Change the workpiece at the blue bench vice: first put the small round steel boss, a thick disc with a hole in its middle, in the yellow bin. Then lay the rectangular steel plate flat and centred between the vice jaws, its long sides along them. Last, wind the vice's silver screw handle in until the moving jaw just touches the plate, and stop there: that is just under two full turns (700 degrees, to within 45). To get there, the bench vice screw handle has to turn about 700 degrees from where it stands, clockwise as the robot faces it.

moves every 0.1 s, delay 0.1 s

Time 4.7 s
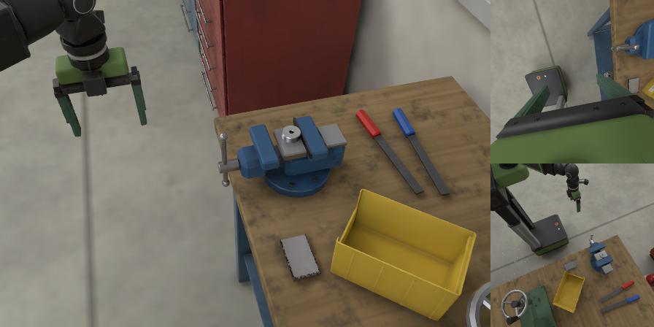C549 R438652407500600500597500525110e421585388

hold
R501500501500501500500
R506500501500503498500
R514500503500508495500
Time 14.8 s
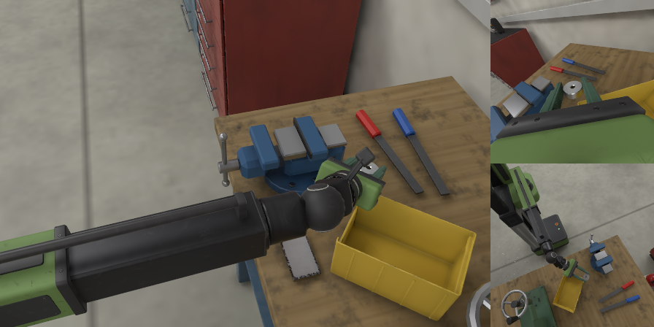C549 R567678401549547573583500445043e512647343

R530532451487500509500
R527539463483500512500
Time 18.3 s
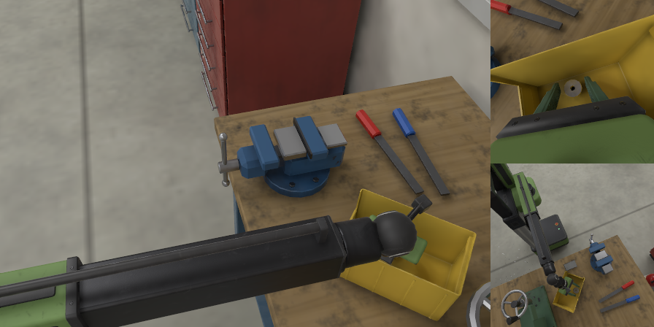C549 R582714383532581549584500445058e536659345

R506461500521500486500
R504456499522500485500
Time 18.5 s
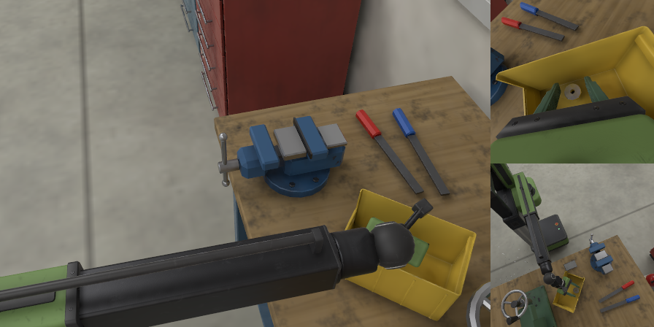C549 R583708383537573558584500445058e533659340

R502453498522500485500
R498450499522501485500
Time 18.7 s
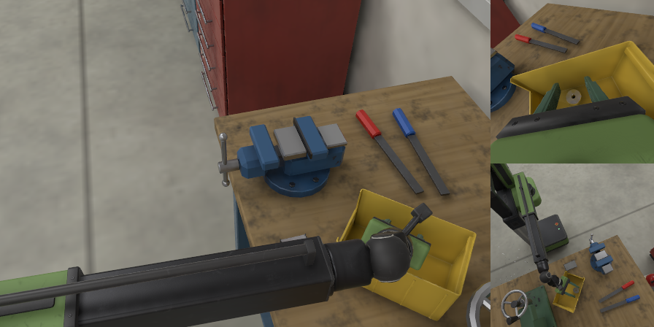C549 R583701383543562566584500445058e530659335

R493450503521503485500
R486453505519508486500
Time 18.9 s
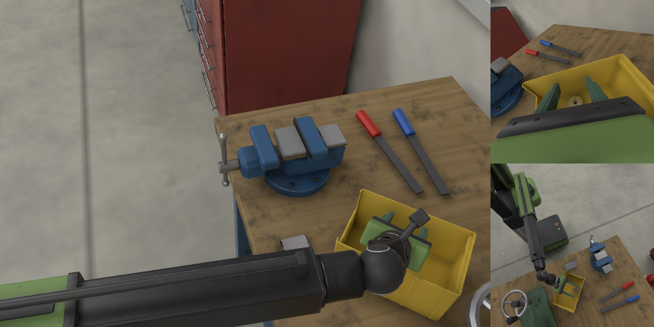C549 R583694383548551572583500445058e526659331

R478462507514514489500
R471472507510519492540
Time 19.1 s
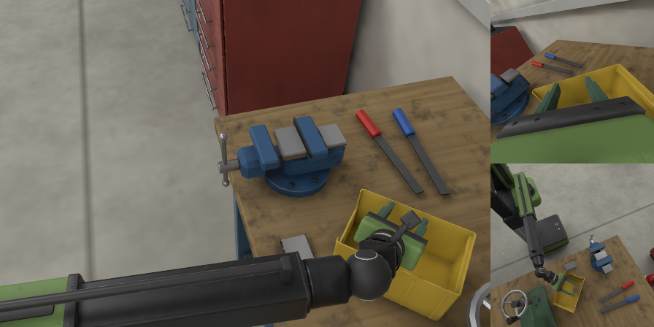C549 R580687384555541573580500440058e518659331

R466482503506523494540
R462488498504525496540
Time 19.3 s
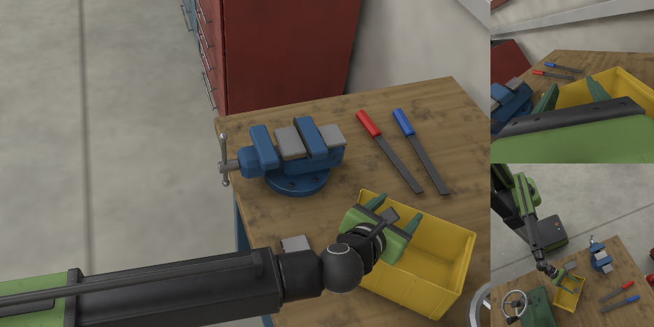C549 R575684385565536567572500431079e507659335

R456494493502525498531
R449500490500525500500
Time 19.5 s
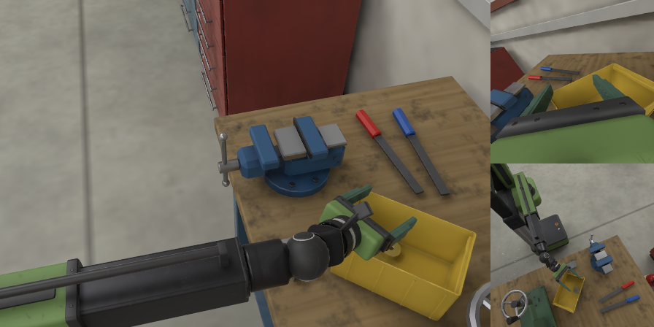C549 R568683384574535558561501421108e495659339

R442507488498524503500
R437514488497523505500
